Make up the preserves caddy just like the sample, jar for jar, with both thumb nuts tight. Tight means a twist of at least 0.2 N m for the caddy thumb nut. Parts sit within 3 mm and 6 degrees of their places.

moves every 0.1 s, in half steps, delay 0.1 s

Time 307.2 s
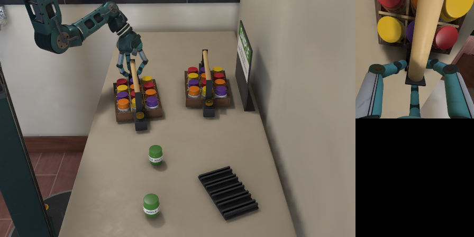C537 R450687581500600499401500511041t500471652i525514652m475514652e399628528

R504500476502498500500
R509502489502528500500
R512502503500546500500
R513500509500552498500
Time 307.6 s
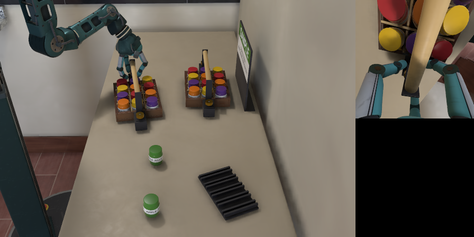C537 R451687576499600501401499514043t500471652i525514652m472516653e397628523

R516500503498554498500m504498499
R518500498498554500500m505497499
R516500499498550500500
R511498509500540500500m507496498
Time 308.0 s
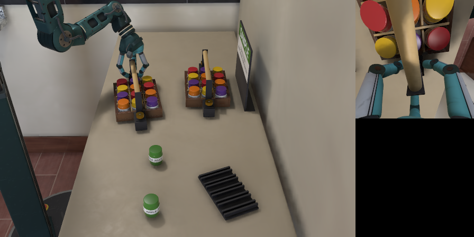C537 R454687578500600501413500550044t500471652i525514652m471517653e401628530

R496498522500504500500m506496498
R483498531500462500500m501499499
R477500516500426500500m499501500
R478500496500410500500m498501501
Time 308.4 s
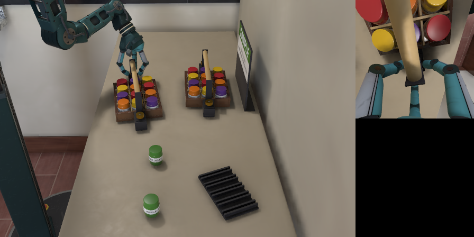C537 R452686582500600500409500542040t500471652i525514652m477513652e403627534

R486500477500428500500m498501501
R497500468500460500500
R504502474502498500500
R509502487502528500500
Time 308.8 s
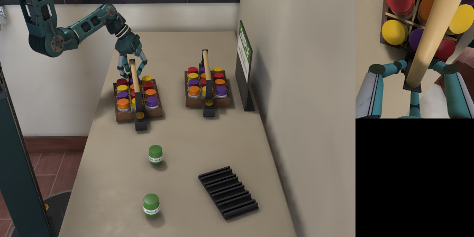C537 R450686577500600499400500501041t500471652i525514652m475514653e397628523

R512500501500546500500
R515500509498552498500
R518500506498554500500m504498499
R518500498500554500500m505497498
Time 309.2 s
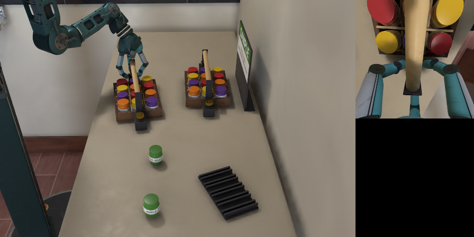C537 R452687578500600500405500532044t500471652i525514652m471517654e399628527

R516500499500550500500m506497498
R509500509498540500500m507496498
R494498522498504500500
R483498529500462500500m501500500
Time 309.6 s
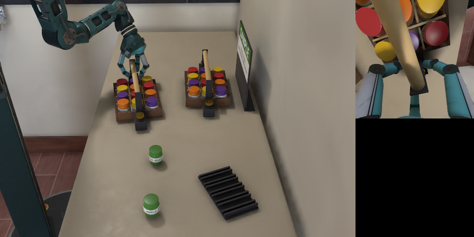C537 R455687579500600500420500560040t500471652i525514652m476514652e404627534

R477500516500428500500m498501500
R478500498500410500500m498501501
R486500477500426500500
R497500468502458500500
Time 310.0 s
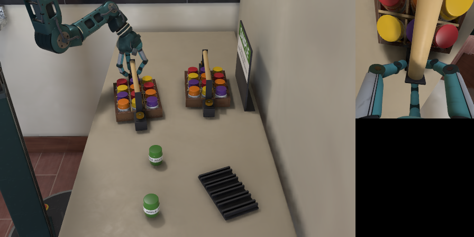C537 R450687581500600499401500511041t500471652i525514652m475514652e400628528

R506500474502498500500
R511500489502530500500
R514502503500546500500
R517500508500552498500
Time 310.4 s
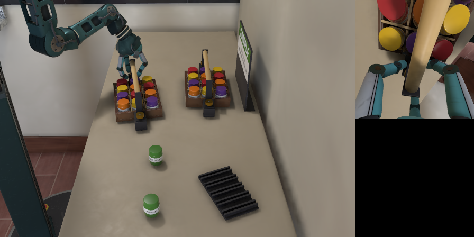C537 R451687577499600501401499514043t500471652i525514652m472516654e397628524

R518500502498554500500m504498498
R516500495498554500500m505497498
R514500499498550500500
R507498509500540500500m507496498
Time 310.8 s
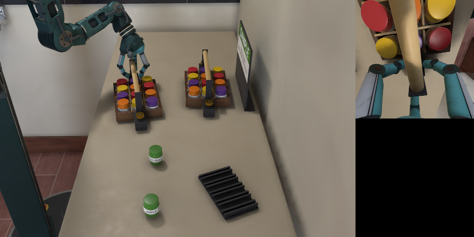C537 R454687578500600500413500550044t500471652i525514652m471517653e401628531

R496498524500504500500
R485500531500468500500m501500500
R482500519498454500500
R488498505500458500500m498501501
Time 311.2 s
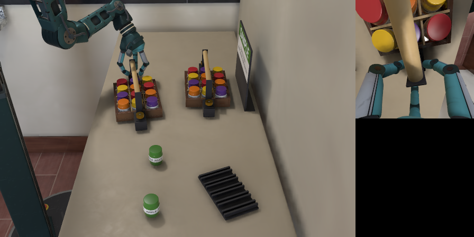C537 R453687582500600500411500546040t500471652i525514652m477513652e403627534

R494498497502476500500
hold
hold
R502500500500500500500
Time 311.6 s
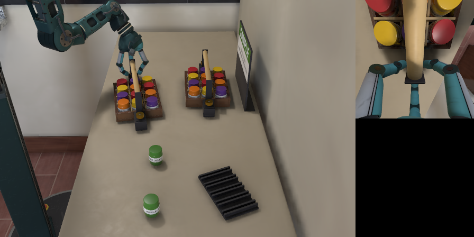C537 R452686582500600500405499533041t500471652i525514652m475514652e401628531

hold
R500500500
R498500500500496500500
R492500495500472500500
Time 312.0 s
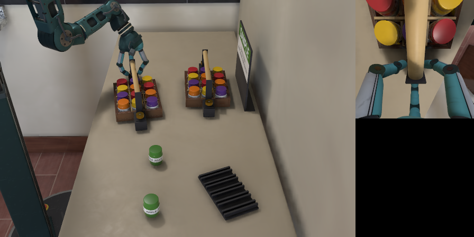C537 R452687582500600500405500532041t500471652i525514652m475514653e401628531

R487498491500450500500
R490500479500452498500
R496500472500468498500
R504502474500500500500
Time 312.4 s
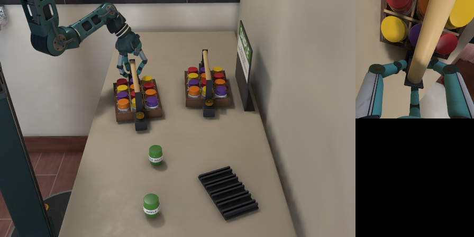C537 R450687579500600500400500503041t500471652i525514652m475514653e397628525

R511500487500528500500
R514500501500544500500
R515500509500550500500
R520500506500554500500
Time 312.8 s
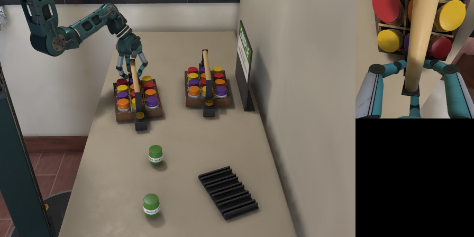C537 R451686577500600500403500523044t500471652i525514652m471517653e398628525

R520500498498554500500m505497498
R516500499498552500500
R509500509500540500500m507496498
R496500522500504500500
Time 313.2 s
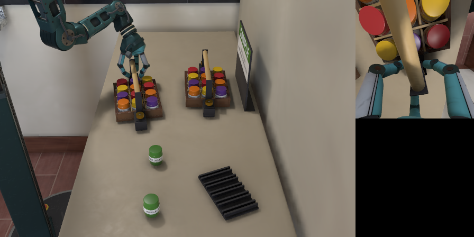C537 R455687578500600500418500557042t500471652i525514652m474515652e403627532

R483500531500462500500m501500500
R476500518498426500500
R478498496500410500500m498501501
R486498477500428500500
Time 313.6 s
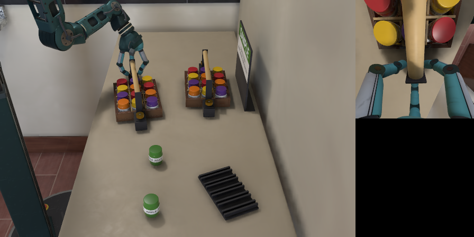C537 R451687582499600499404500527040t500471652i525514652m476514652e402627532

R495498467502458498500
R504500474502498498500
R509502487502528500500
R512502501500546500500
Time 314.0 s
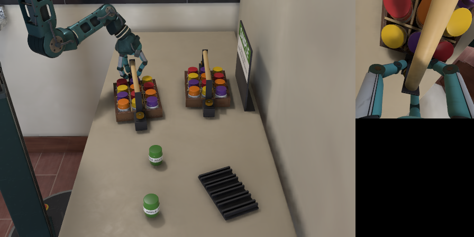C537 R450686577500600500400500506042t500471652i525514652m474515653e396628523

R513500507500552500500
R518500504498554500500m504498499
R520500498498554500500
R518500500498550500500m506497498
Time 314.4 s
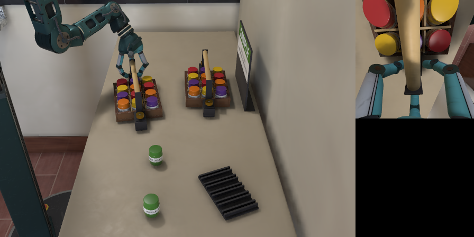C537 R453686578500600500409500541045t500471652i525514652m471517654e400628529

R509500509500540500500m507496498
R494500524500504500500
R481500531500462500500m501500500
R477500516498428500500m499501500
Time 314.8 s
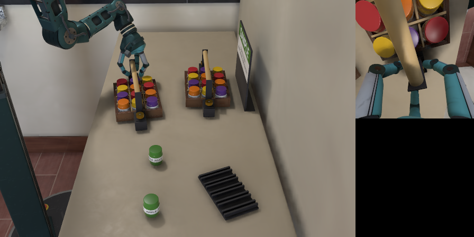C537 R454687581500600500416500554040t500471652i525514652m477513652e404627534

R476498494500410500500
R484498477500426500500
R495500469502460498500
R506502474502500500500
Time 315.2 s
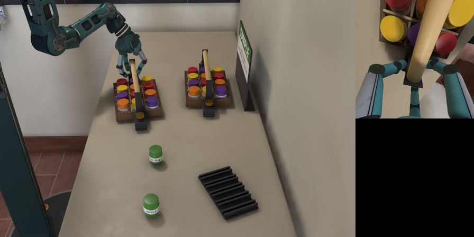C537 R450686579500600499400500503041t500471652i525514652m475514652e398628525

R511502487500528500500
R514500501500544500500
R515500509500552498500m501500500
R518500504500554500500
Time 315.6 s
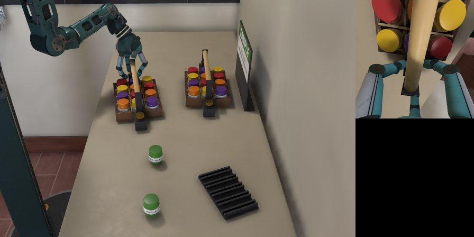C537 R451687577500600500403500523044t500471652i525514652m472516653e398628525

R518500496500554500500
R516500499498552500500m505497499
R511500509498542500500m507496499
R496500522500504500500m507496499
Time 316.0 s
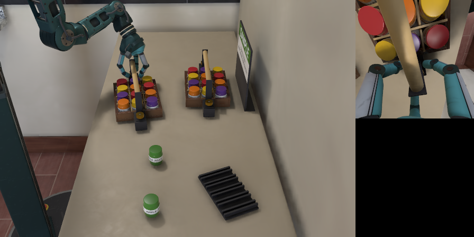C537 R454687578500600500418500557043t500471652i525514652m473516653e402627532

R483498529500462500500m502499499
R477498516498426500500m499501500
R478498496500410500500
R486500477500426500500
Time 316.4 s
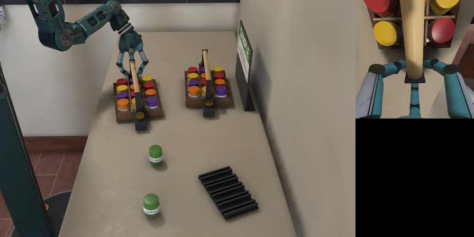C537 R451687582500600499404500527040t500471652i525514652m476514652e401627532

R497498468502458500500
R504500474502498500500
R509502487500530500500
R512502501500546500500
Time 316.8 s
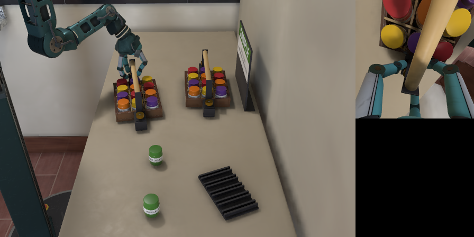C537 R450686576500600500400500506041t500471652i525514652m475515652e396628523

R515500509500552498500
R520502504500554498500
R520500498498554500500m504497499
R518500502498550500500m506497498
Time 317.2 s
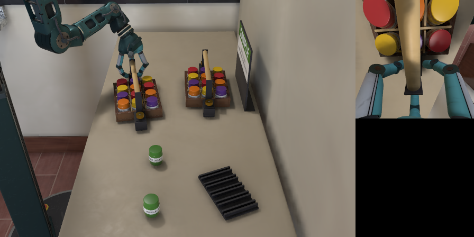C537 R453687578500600501409500541045t500471652i525514652m470517653e400628528

R511500511500540500500m507496498
R496498524500504500500m506497498
R483498529498462500500m501500500
R477500516498426500500m498501501
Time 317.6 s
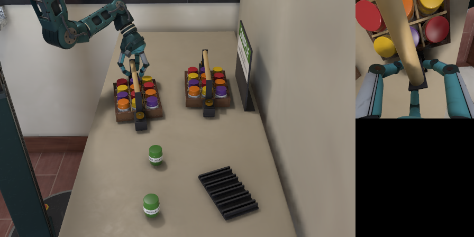C537 R454686581500600500416500554040t500471652i525514652m477513651e404627535

R476500496500410500500
R486500477502428500500
R497500468502460500500
R506500474502498500500
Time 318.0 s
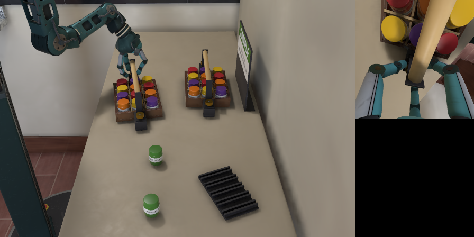C537 R450687579500600500400500503041t500471652i525514652m475515653e398628525

R509500487500528500500
R512500501500546500500
R515500507500552498500
R518500504500554500500m504497499
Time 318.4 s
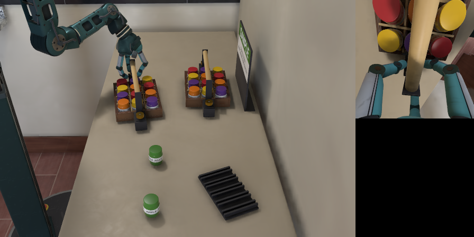C537 R451686577500600500403500523044t500471652i525514652m471517653e398628525

R518500496498554500500m505497498
R516500499498552500500m506496498
R509500509498542500500m508496498
R496500522500504500500m507496498
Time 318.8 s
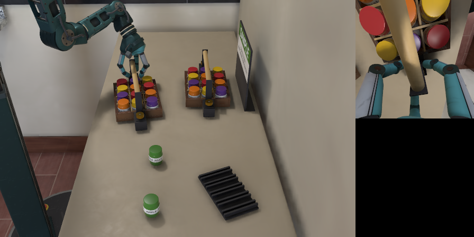C537 R455687578500600500418500557042t500471652i525514652m474515652e402627532

R485500531500462500500m501499500
R480502518500428500500m498501500
R482500504500412500500m497502501
R484500497500416500500
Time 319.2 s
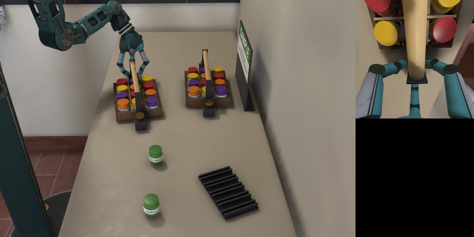C537 R452687582500600500404500528040t500471652i525514652m476514652e402627532

R490498499500428500500
R494498501502444500500
R496500502502458500500
R498500500500476500500
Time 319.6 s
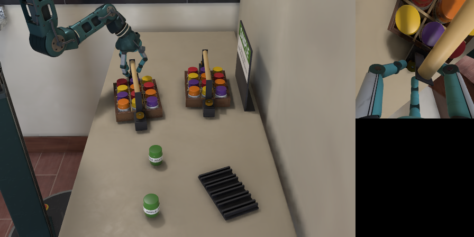C537 R450687582500600500402500479041t500471652i525514652m475515652e397628524

hold
R500500500
hold
hold
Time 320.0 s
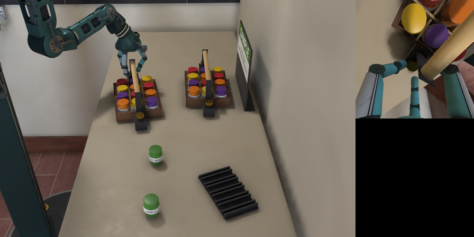C537 R449687582500600499404500472041t500471652i525514652m475515652e396628522

hold
R502500498502526500500
R506500497502552500500
R508500497500562500500
R508500499500556500500
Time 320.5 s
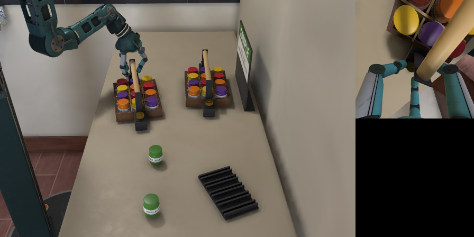C537 R450687582500600501400500490041t500471652i525514652m475515652e397628524

R502498498500526500500
R495498492498494500500
R492498479498476500500
R497500470500476500500
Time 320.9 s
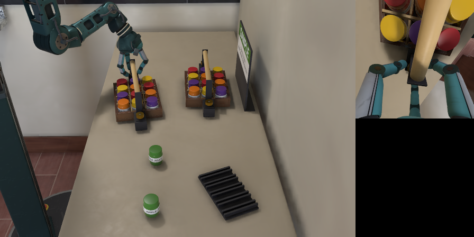C537 R451686581500600500401500511041t500471652i525514652m475515652e398628526

R504500474500500500500
R509502487500528500500
R512502503500544500500
R515502509500550500500
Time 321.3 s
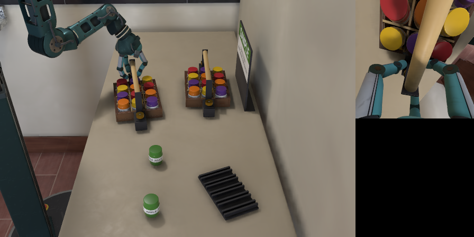C537 R451686576500600500401499511043t500471652i525514652m473516653e397628523

R518502506500552500500m504498499
R518500498498554500500m505497499
R516500499498552500500m507496498
R511500509498540500500
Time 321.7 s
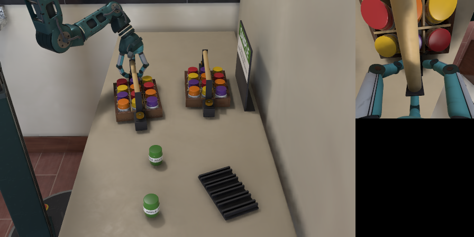C537 R453687578500600501411499546045t500471652i525514652m470517653e401628530

R496498524500504500500m507496498
R485498531500462500500m501499500
R477500516500426500500m499501501
R478500496500410500500m497501501
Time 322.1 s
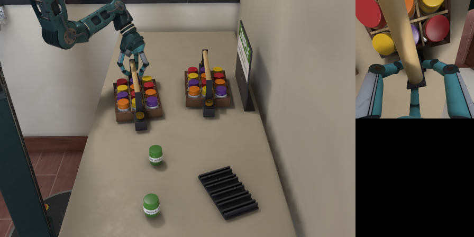C537 R453687581500600500413500549039t500471652i525514652m477513651e403627534

R486498477500426498500
R497498468502458498500
R504500474502498500500
R511500487500530500500
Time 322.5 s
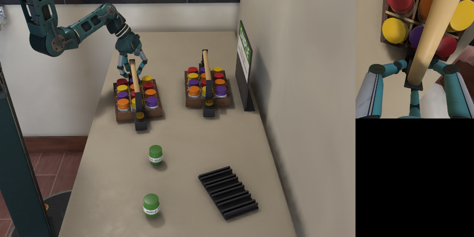C537 R450686578500600500400500501041t500471652i525514652m475514652e396628523

R514500501500546500500
R515500509500550500500
R516500503498554500500m505497499
R516500495498554500500
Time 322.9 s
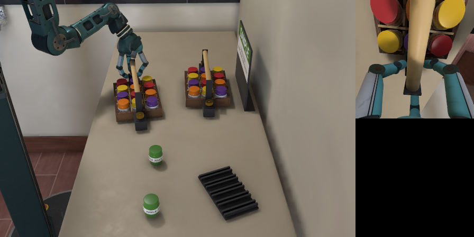C537 R452686578500600501404499528044t500471652i525514652m471517653e399628527

R514500497500550500500m507496498
R507502507500540500500
R494502522498504500500m507496498
R485500531498468500500m502499499
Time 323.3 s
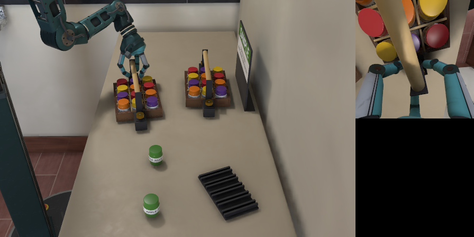C537 R455687578500600501419499559041t500471652i525514652m475515652e403627533

R484500521500454500500m499501500
R490500505500460500500m497501501
R496500496500476500500
hold
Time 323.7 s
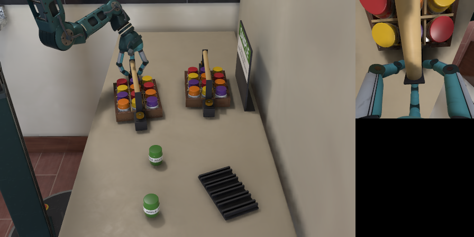C537 R452687582500600500407500536040t500471652i525514652m476514652e402627532

R500500500
hold
hold
hold
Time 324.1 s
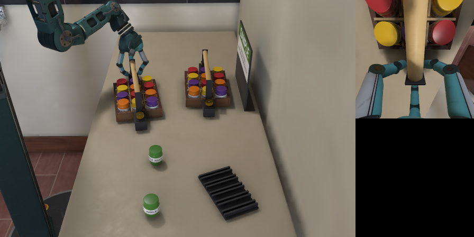C537 R452687582500600500405500532041t500471652i525514652m475514652e401628531

R500502498500468500500t500501500i499499500m502499499
R500502498500440500500t500507498i491495497m510494496
R498500496500454500500t500501500i498499500m503499500
R500500498502482498500t500507498i491495497m509495497
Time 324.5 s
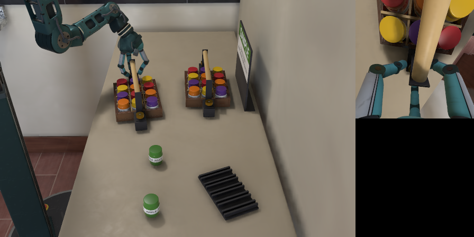C537 R452687582500600500401500511037t500473652i523513652m477513651e399628528

Rt500498501i504502502m496503502
R500500502500500500500t500498501
hold
R500500500
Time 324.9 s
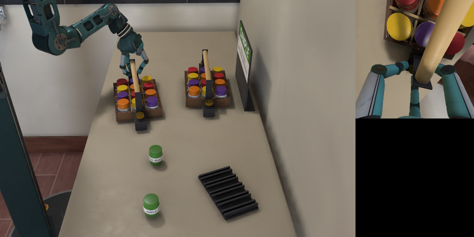C537 R452687582500600500400500503033t500475652i521512652m479512651e398628526

Rt500502500i498499500m502499500
Rt500504500i496497500m504498500
Rt500504500
Rt500504500i496497500m504498500
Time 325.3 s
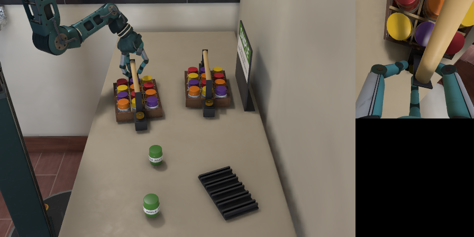C537 R452687582500600500400500503033t500475652i522513653m479512652e398628526

Rt500504500i495497500m504498500
Rt500504500m504498500
Rt500504500i495497500m504498500
Rt500499500i500500499m504498500
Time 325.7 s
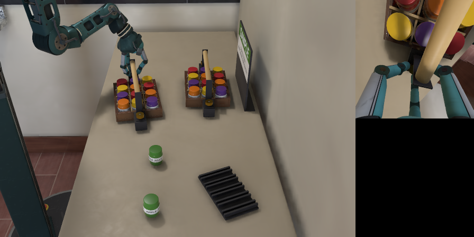C537 R452687582500600500400500504024t500479652i517510653m483510652e398628526

Rt500511495i485491492m514492493
Rt500523488i472484480m527485481
Rt500525486i470482478m528484478
Rt500522488i474485482m525485482
Rm524486483
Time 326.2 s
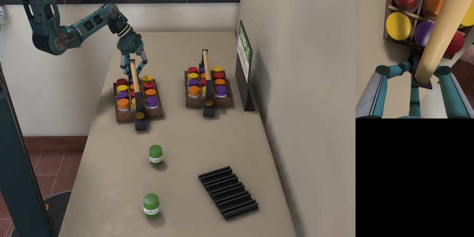C537 R451687582500600500400500504019t500481652i515509652m486508651e398628526

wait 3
R500498500500520500500
R500498500500538500500
R500498500500546500500
R500498500500548500500
